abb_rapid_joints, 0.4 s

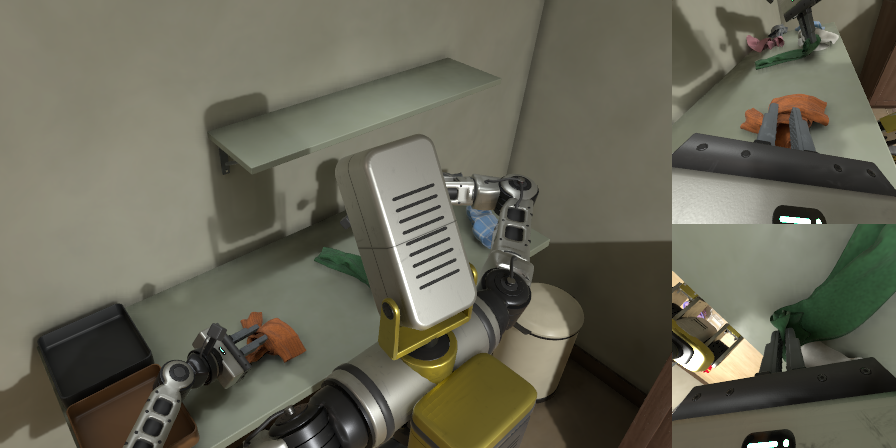R joints 103 62 -97 114 -65 93 -3, 345 -228 54, -25 17 -95, 79 -54 -30, 7. L joints 45 72 -58 124 136 -32 87, 380 102 60, 20 -94 -28, -91 -8 -40, 17. Torso joints 223. Base. Camera -303 468 917, 61 -52 -60, -65 -76 0
T_ROB_R: MoveAbsJ [103.3,62.2,-96.8,114.0,-64.7,93.3,-3.5], vmax, fine, tool0;
T_ROB_R: g_MoveTo 7.1;
T_ROB_L: MoveAbsJ [44.5,72.0,-57.9,124.0,135.9,-31.8,87.1], vmax, fine, tool0;
T_ROB_L: g_MoveTo 17.5;
Set_torso [222.6];
Set_base [0.0,0.0,0.0];

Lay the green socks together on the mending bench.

T_ROB_R: MoveAbsJ [99.3,59.4,-96.4,99.8,-55.4,98.6,-13.1], vmax, fine, tool0;
T_ROB_R: g_MoveTo 7.2;
